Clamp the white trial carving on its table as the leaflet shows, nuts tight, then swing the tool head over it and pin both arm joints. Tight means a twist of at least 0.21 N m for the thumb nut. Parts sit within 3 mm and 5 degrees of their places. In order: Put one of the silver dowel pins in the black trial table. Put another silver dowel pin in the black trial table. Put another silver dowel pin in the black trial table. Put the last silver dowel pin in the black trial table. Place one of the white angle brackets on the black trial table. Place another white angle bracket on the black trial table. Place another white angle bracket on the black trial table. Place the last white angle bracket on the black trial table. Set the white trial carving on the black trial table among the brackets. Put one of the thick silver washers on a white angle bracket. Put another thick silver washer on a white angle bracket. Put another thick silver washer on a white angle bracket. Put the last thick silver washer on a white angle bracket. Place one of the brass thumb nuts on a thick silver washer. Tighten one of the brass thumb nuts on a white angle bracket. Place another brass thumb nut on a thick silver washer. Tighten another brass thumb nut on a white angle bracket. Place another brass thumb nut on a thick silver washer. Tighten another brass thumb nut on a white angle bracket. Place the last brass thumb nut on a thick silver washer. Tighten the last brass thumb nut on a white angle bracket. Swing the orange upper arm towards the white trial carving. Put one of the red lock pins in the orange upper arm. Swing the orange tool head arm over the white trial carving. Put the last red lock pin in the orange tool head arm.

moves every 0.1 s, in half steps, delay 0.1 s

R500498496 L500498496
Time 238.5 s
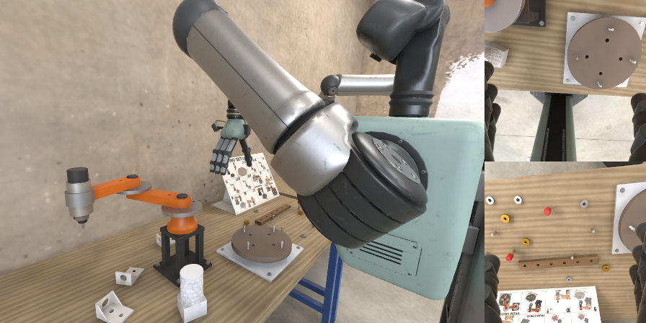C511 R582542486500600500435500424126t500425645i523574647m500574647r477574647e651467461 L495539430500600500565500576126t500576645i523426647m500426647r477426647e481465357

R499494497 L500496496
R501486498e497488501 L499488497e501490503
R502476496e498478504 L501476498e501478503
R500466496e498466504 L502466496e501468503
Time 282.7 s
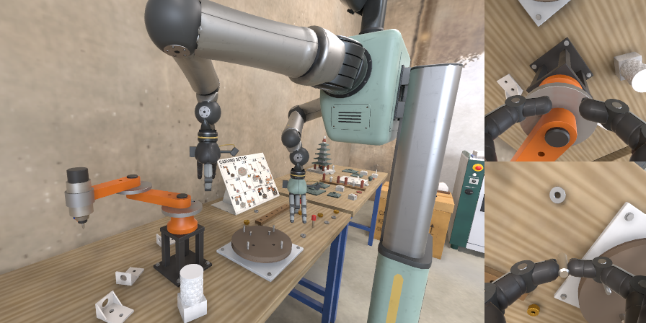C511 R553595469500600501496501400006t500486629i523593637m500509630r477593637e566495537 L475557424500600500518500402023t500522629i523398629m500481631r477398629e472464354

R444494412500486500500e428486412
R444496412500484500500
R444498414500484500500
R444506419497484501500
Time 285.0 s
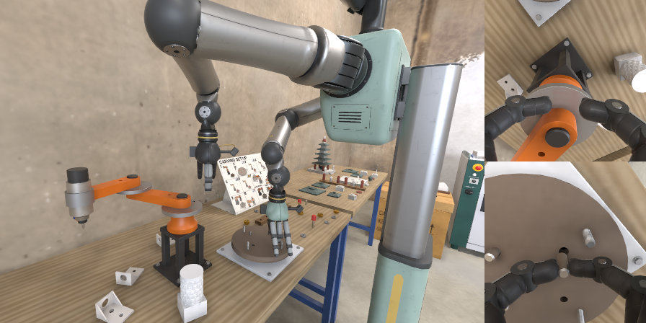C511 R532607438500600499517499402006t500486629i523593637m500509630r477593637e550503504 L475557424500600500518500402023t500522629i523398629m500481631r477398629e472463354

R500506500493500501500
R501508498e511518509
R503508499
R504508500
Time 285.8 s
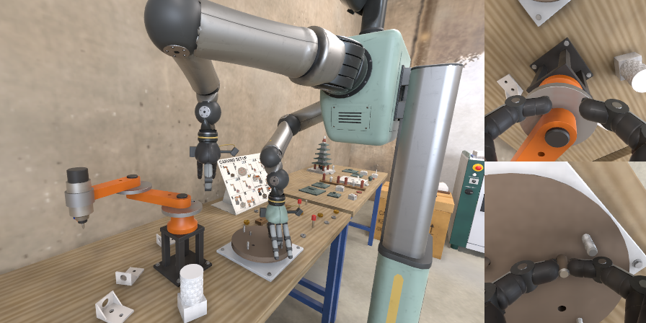C511 R532611438500600494517494402006t500486629i523593637m500509630r477593637e553508506 L475557424500600500518500402023t500522629i523398629m500481631r477398629e472464354

R502508501
hold
R503502499
hold
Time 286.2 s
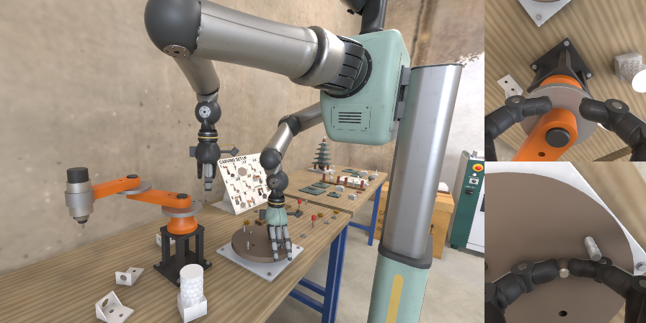C511 R532612438500600494517494402006t500486629i523593637m500509630r477593637e553509506 L475557424500600500518500402023t500522629i523398629m500481631r477398629e472464354

hold
hold
hold
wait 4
Rt500501500m500497498 L503484499
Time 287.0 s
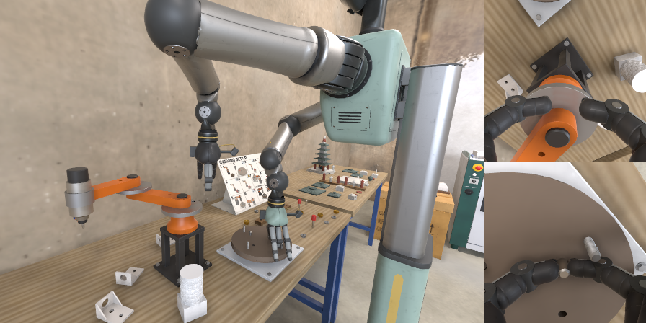C511 R532612438500600494517494402006t500486629i523593637m500509630r477593637e553509506 L475557424500600500518500402023t500522629i523398629m500481631r477398629e472464354

Rt500501500m500499500 L503470499e503478499
Rt500499500m500501500 L503466499e504468497
L500470500e504472502
Rt500498500m500501500 L498498499e500490504
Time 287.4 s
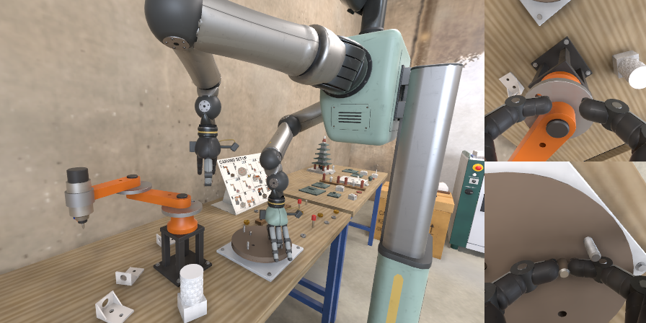C511 R532612438500600494517494402007t500485629i523593637m500510631r477593637e553509506 L474551423500600500518500402023t500522629i523398629m500481631r477398629e473458353

Rt500498500m500502500 L496526498
Rt500494501i500501500m500506500r500501500 L498532499
R502498501t500490502i500505496m500509500r500505496 L500522500
R502482501t500490502i500506495m500507500r500506495 L502510501
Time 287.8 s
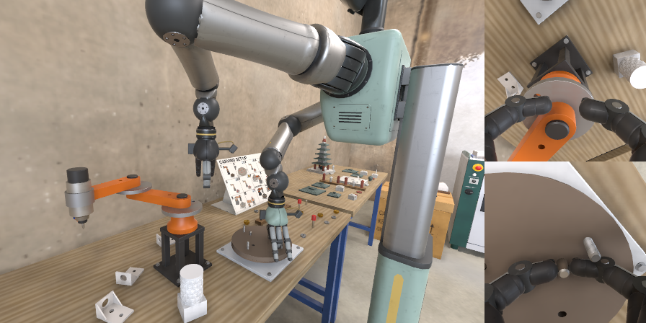C511 R532612438500600494517494402013t500483628i523593637m500514631r477593637e553509506 L473556423501600500518500402023t500522629i523398629m500481631r477398629e473460354

R503466504500502500500t500491501i500508493r500508493
R511448517498512499500t500498500i500506495r500506495
R523440538497522496500t500503499
R534452567498530495500
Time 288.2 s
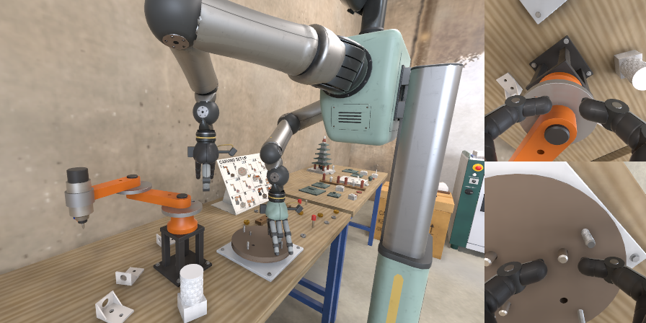C511 R534602442501600493509493401026t500475629i523602630m500519631r477602630e554505513 L473557423500600500518500402023t500522629i523398629m500481631r477398629e472460355

R543468588498532495500i500501499r500501499e532470591
R548484600497532496500e540460597
R551494599496532495500e555474594
R552500600497532494500e572488592
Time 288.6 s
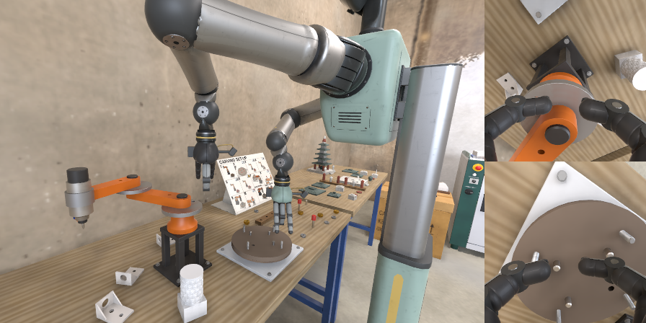C511 R542598460501600491488492401023t500478629i523602629m500519631r477602629e564499533 L473557423500600500518500402023t500522629i523398629m500481631r477398629e473460354

R552500600498530495500e585494590
R550500596497528496500e598500584
R552500597497528496500e605494579
R553498598496528498500e609482572
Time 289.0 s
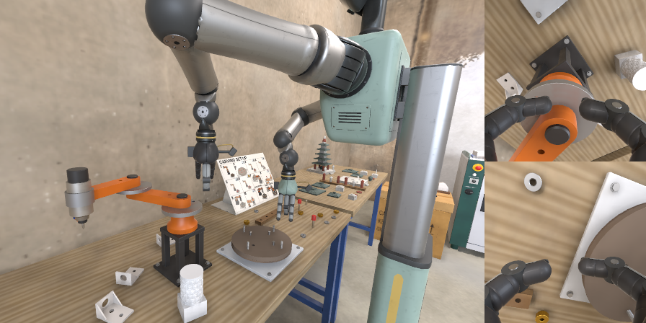C511 R553598481503599488465490407023t500478629i523603629m500519631r477603629e585498552 L473557423500600500518500402023t500522629i523398629m500481631r477398629e473460354

R553498598496530498500
R553500598496530495500
R552498600495530497500
R552498597496528498500
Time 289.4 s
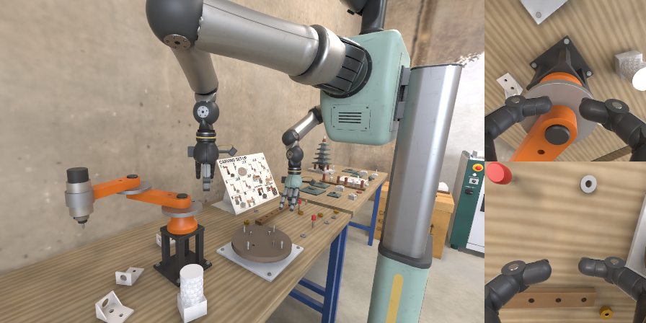C511 R565598502502599485445488417023t500478629i523603629m500519631r477603629e610493563 L473557423500600500518500402023t500522629i523398629m500481631r477398629e473460354

R552500597496528498500e607468522
R549500598496530498500
R551500599496530498500
R552500597496528498500
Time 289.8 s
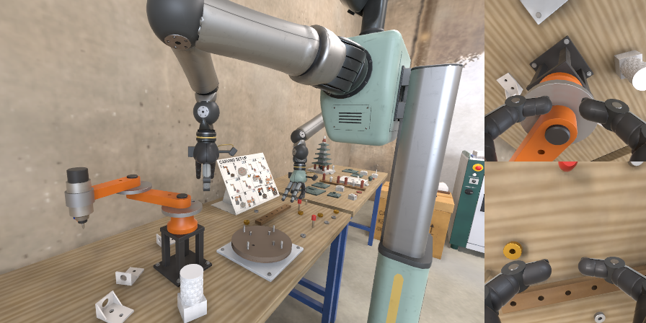C511 R577598526499598481426487434023t500478629i523603629m500519631r477603629e634487566 L473557423500600500518500402023t500522629i523398629m500481631r477398629e473460354

R551500594496528500500
R550502596496530500500
R551506594496530500500e556482490
R553508595496530500500e544484490
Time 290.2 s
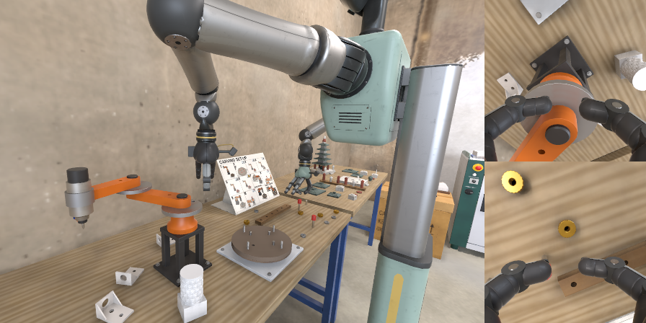C511 R588599547495597478413485452023t500478629i523603629m500519631r477603629e650482564 L473556423500600500518500402023t500522629i523398629m500481631r477398629e473460354

R551512594496530500500
R547522588496532500500
R541532575496532500500
R525544550497526501500
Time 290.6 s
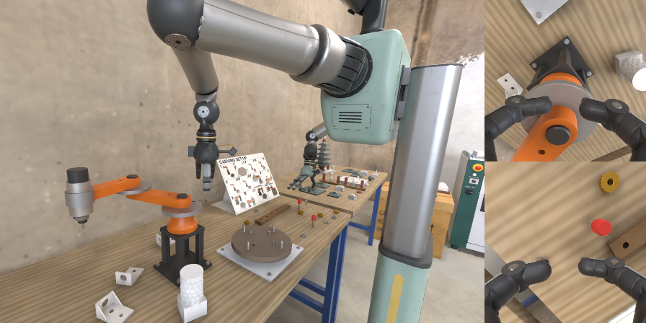C511 R597602564490597476406484472023t500478629i523603629m500519631r477603629e656482562 L473557423500600500518500402023t500522629i523398629m500481631r477398629e473460354

R510550524499518502500
R503544506
R503530499
R502514496
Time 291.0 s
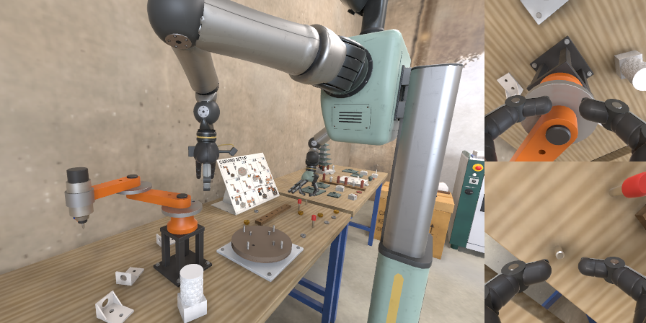C511 R599612569487596476403483482023t500478629i523603629m500519631r477603629e653487562 L473557424500600500518500402023t500522629i523398629m500481631r477398629e473460354

hold
R501498498
hold
hold
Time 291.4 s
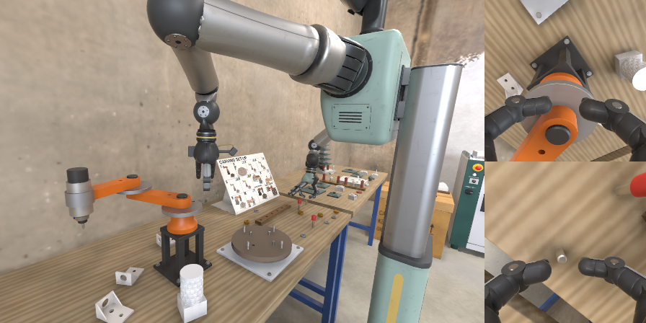C511 R599614569487596476403483482023t500478629i523603629m500519631r477603629e653487562 L473556423500600500518500402023t500522629i523398629m500481631r477398629e473460354

hold
R499498497
hold
R499498497
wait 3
R498508499
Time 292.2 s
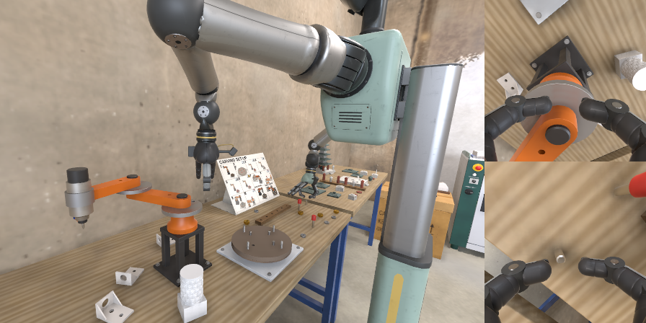C511 R599614569487596476403483482023t500478629i523603629m500519631r477603629e652487562 L473556423500600500518500402023t500522629i523398629m500481631r477398629e473460354

R497520501501502498500
R497528501
R497530501
R500524500e477512504
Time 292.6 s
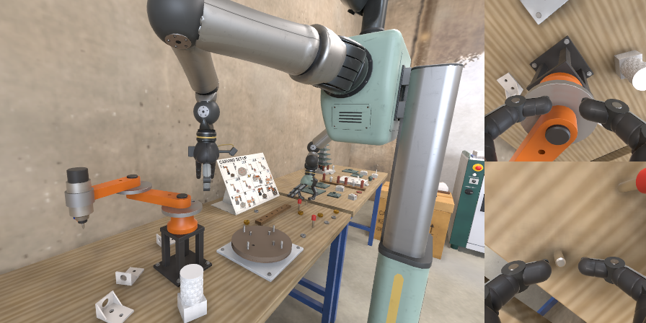C511 R598619569488596477403484483023t500478629i523603629m500519631r477603629e649491563 L473557423500600500518500402023t500522629i523398629m500481631r477398629e473460354

R501516498
R500506500
hold
hold
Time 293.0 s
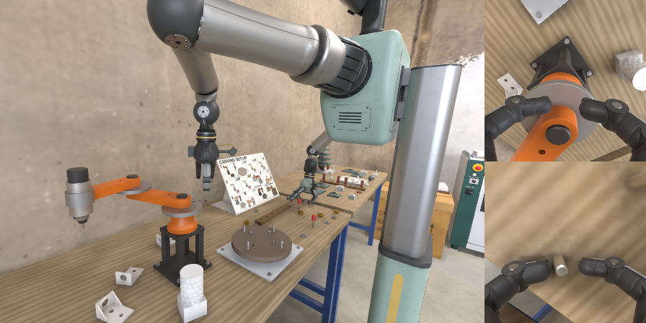C511 R598622570488597477403484483023t500478629i523603629m500519631r477603629e647491563 L473556423500600500518500402023t500522629i523398629m500481631r477398629e473460354

hold
Rt500503500m500496500
Rt500504500m500495500
Rt500504500m500495500
Rt500504500m500495500
Rt500504500m500495500
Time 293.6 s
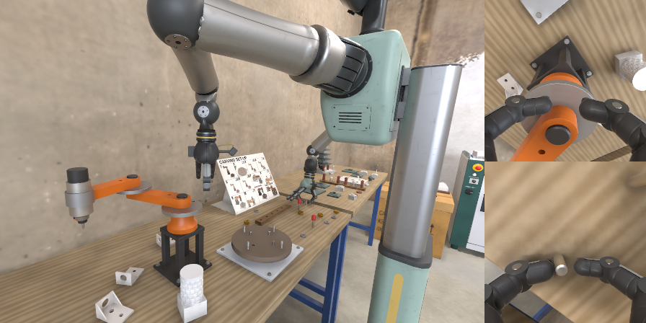C511 R598622570488597477403484483015t500482629i523603629m500514631r477603629e647491563 L473556423500600500518500402023t500522629i523398629m500481631r477398629e473460354

Rm500495500
Rt500504500m500495500
Rt500504500m500494500
Rt500500499m500499499
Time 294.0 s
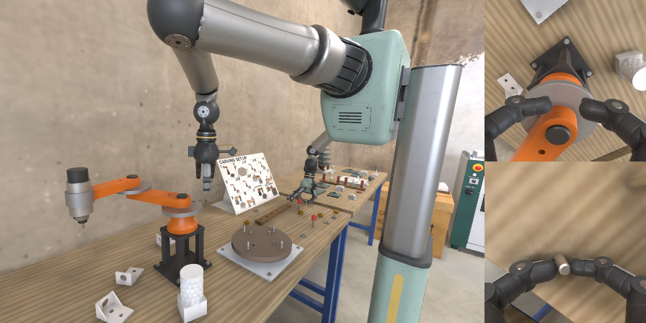C511 R598621570488597477403484483006t500485630i523603629m500509632r477603629e647491563 L473556423500600500518500402023t500522629i523398629m500481631r477398629e473460354

Rt500501498i500497503m500496497r500497503
Ri500494505r500494505
Rt500503498i500494505m500495497r500494505
Ri500494505m500496499r500494505
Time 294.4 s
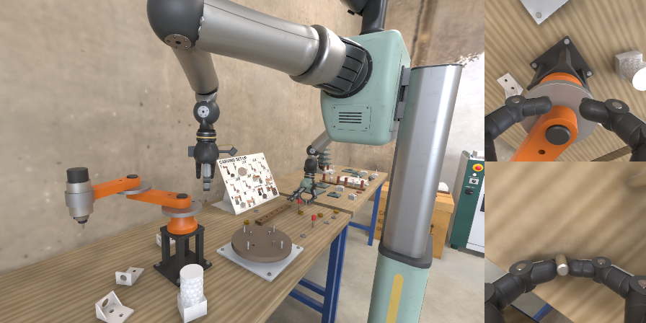C511 R598621570488597477403484483006t500485629i523598633m500508630r477598633e647491563 L473556423500600500518500402023t500522629i523398629m500481631r477398629e473460354

Ri500494505r500494505
Ri500494504r500494504
R501490498i500497502m500496498r500497502 L501490498
R501476498 L502478496
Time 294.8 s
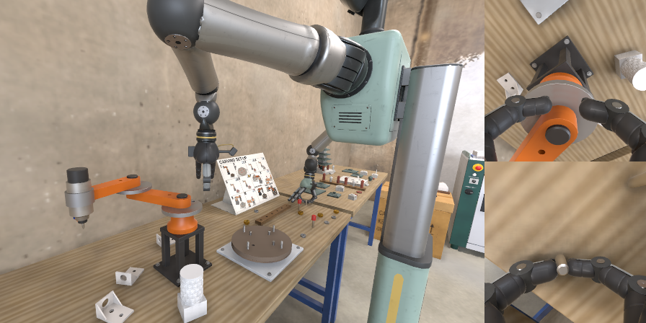C511 R598621569488597477403484483006t500485629i523592638m500508631r477592638e647491563 L473556423500600500518500402023t500522629i523398629m500481631r477398629e473460354

R498456495i500497502r500497502 L504470497
R494434485 L506466497
R484422471 L507482499
R472422451499500497500 L504514500
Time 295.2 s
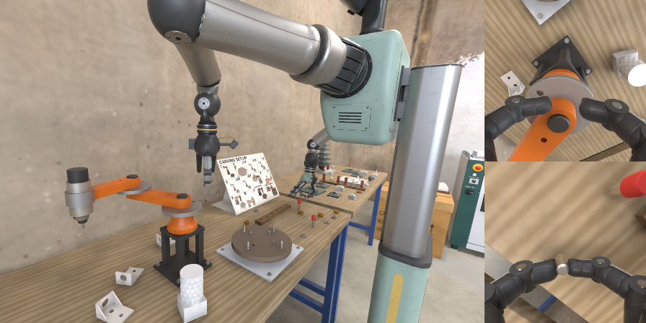C511 R596608567487597477403483483006t500485629i523589639m500508631r477589639e654484563 L474550424500600500518500402023t500522629i523398629m500481631r477398629e473459353

R462434433 L504532502
R453448424 L503530499
R450462417e477494508 L503518499
R448470412499500497500
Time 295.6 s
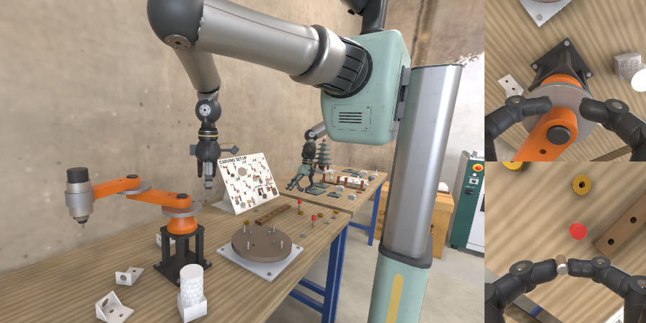C511 R585596549489597477403485483006t500485629i523589640m500508631r477589640e654482563 L475556424500600500518500402023t500522629i523398629m500481631r477398629e472461355

R447476409
R446482408
R446488411
R447490414499500497500e423514510
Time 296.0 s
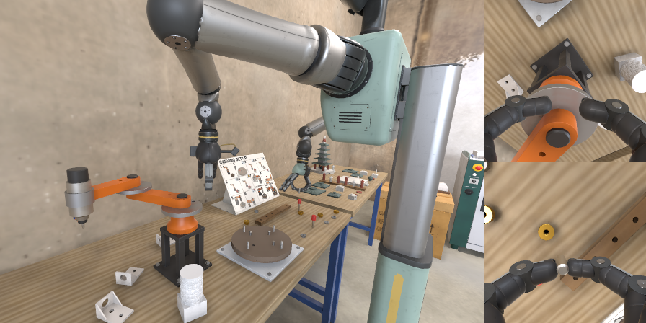C511 R574593532490597477402486483006t500485629i523589640m500508631r477589640e643484565 L475556424500600500518500402023t500522629i523398629m500481631r477398629e472461355

R444492412
R443494414
R444496412
R445498410500498500500
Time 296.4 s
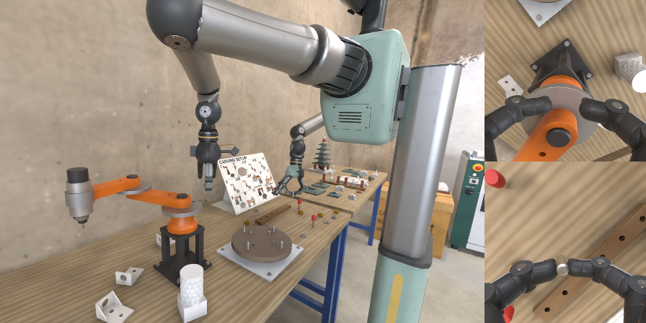C511 R562592513491597477402487483006t500485629i523589640m500508631r477589640e624489566 L475556424500600500518500402023t500522629i523398629m500481631r477398629e472460355

R443502409501498498500e390526480
R443504409e387522472
R445504410
R448506407500500500500
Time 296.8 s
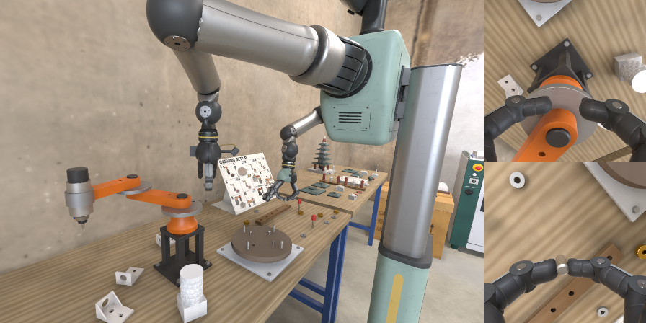C511 R549593494493597477402488482006t500485629i523589640m500508631r477589640e601495560 L475556424500600500518500402023t500522629i523398629m500481631r477398629e472461355

R450504408501500498500
R449502410
R446500411e410518436
R444500412500500500500e412512431
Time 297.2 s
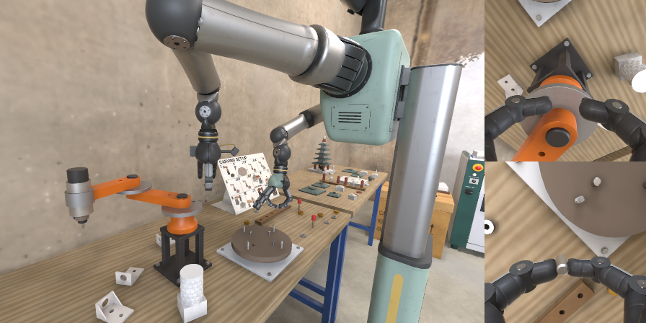C511 R535594471494597478402490482006t500485629i523589640m500508631r477589640e581501548 L475556424500600500518500402023t500522629i523398629m500481631r477398629e472461355

R445500413e420512426
R448500412500500500500e428512424
R452502414501500498500
R451504411
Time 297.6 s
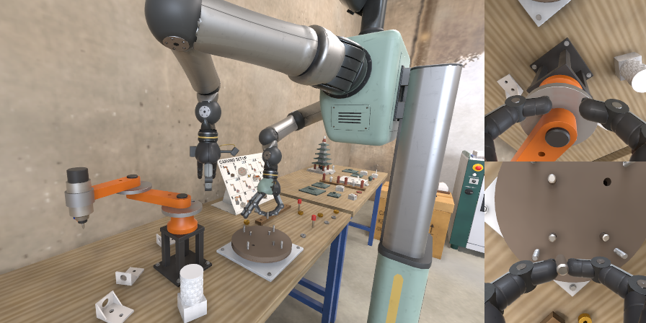C511 R524594455495597478402491482006t500485629i523589640m500508631r477589640e564503531 L475556424500600500518500402023t500522629i523398629m500481631r477398629e472461355

R453512415
R457520424500500500500
R467532443
R480542466500500500500e485514448
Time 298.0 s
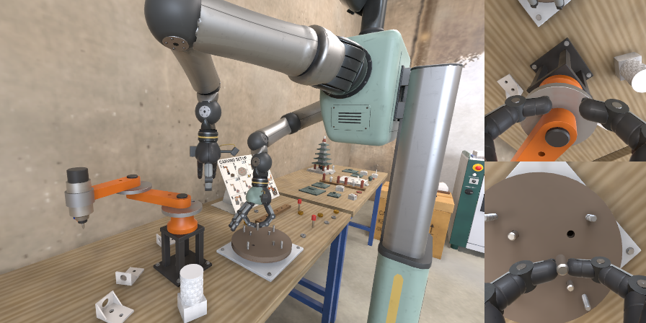C511 R514600437497598478402493482006t500485629i523589640m500508631r477589640e555507513 L475556423500600500518500402023t500522629i523398629m500481631r477398629e472461355

R492542486 L504498502
R499532497
R504520502
R504508502
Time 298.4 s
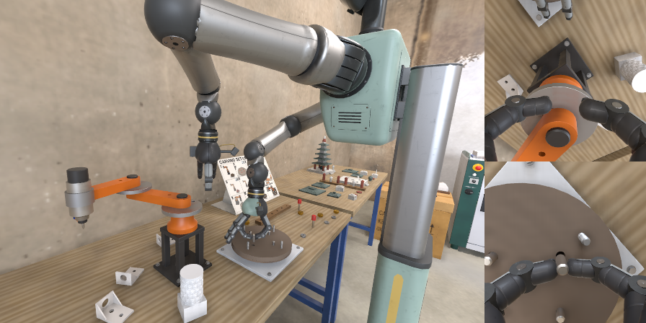C511 R513607436497598478402493482006t500485629i523589640m500508631r477589640e555510509 L475556424500600500518500402023t500522629i523398629m500481631r477398629e472460355

hold
hold
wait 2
R504498502 L504496502
L505496503
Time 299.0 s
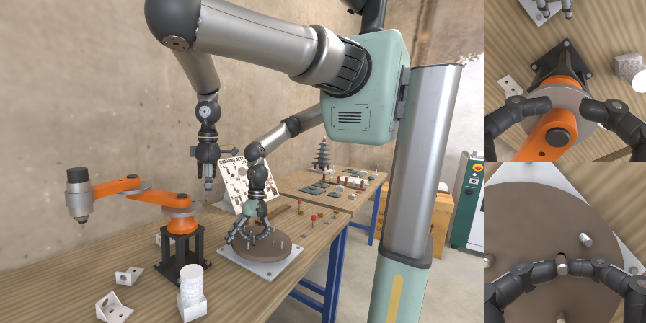C511 R513607436496598478402492482006t500485629i523589640m500508631r477589640e555510509 L475556424500600500518500402023t500522629i523398629m500481631r477398629e472460355

hold
hold
hold
R502500501
R501504503500500504500
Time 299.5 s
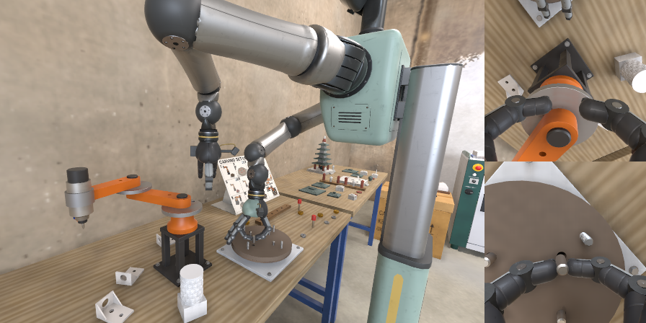C511 R513607437496598478402492482006t500485629i523589640m500508631r477589640e555510509 L475556424500600500518500402023t500522629i523398629m500481631r477398629e472460355

R501506503
R502508501501500503500
R501508498
R503510499
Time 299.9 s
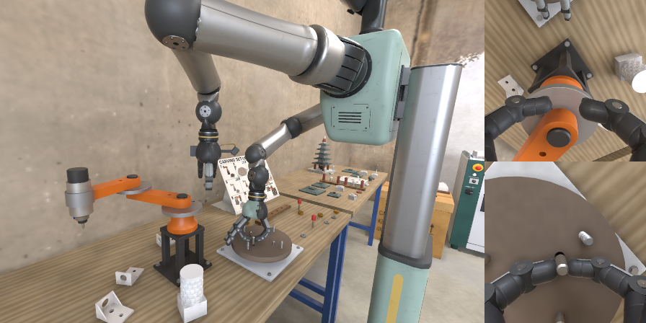C511 R513609437494598479402490482006t500485629i523589640m500508631r477589640e556511509 L475556424500600500518500402023t500522629i523398629m500481631r477398629e472460355

R502510501
R502510501
R502498501
hold
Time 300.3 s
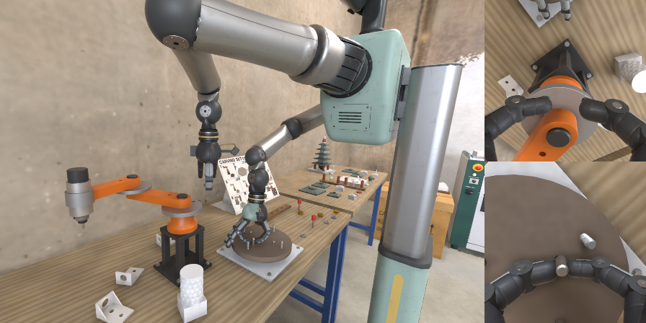C511 R513610437494598479402490482005t500485629i523589640m500508630r477589640e556512509 L475556424500600500518500402023t500522629i523398629m500481631r477398629e472460355

hold
R503498499
hold
hold
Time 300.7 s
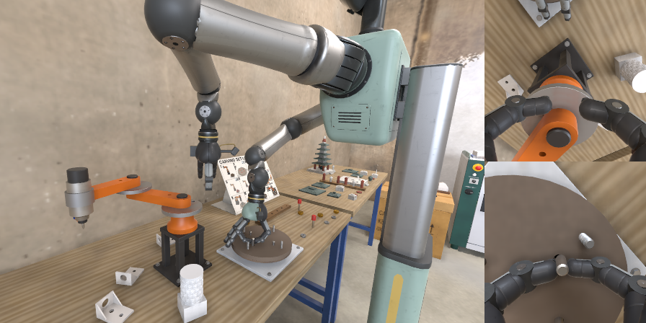C511 R513610437494598479402490482005t500485629i523589640m500508630r477589640e556512509 L475556424500600500518500402023t500522629i523398629m500481631r477398629e472460355

R502494501
R502488501
R502488501
R503490499
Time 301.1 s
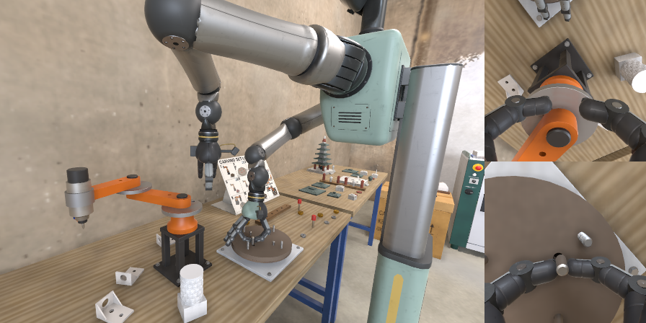C511 R513609437494598479402490482005t500485629i523589640m500508630r477589640e556511509 L475556424500600500518500402023t500522629i523398629m500481631r477398629e472460355

R503492499
hold
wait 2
R504500502
R506504501
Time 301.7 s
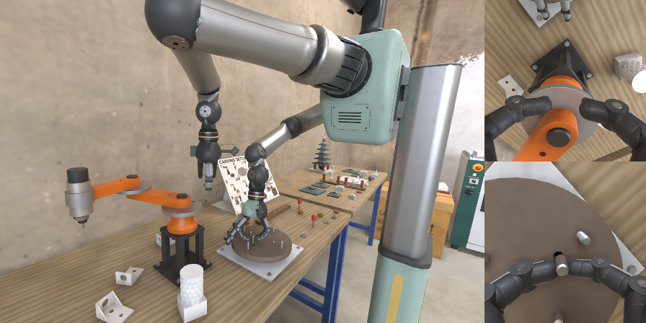C511 R513608437494598479402490482005t500485629i523589640m500508630r477589640e556511510 L475556424500600500518500402023t500522629i523398629m500481631r477398629e472460355

R506508501
R504510500
R504510500
R504508497
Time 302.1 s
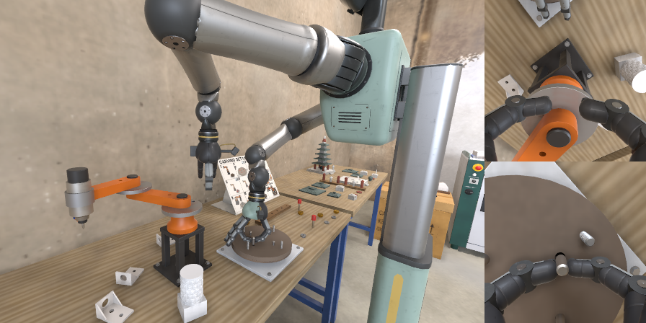C511 R513610437494598479402490482005t500485629i523589640m500508630r477589640e556512509 L475556424500600500518500402023t500522629i523398629m500481631r477398629e472460355

R503508499
R502508501
R502508501
R502498501
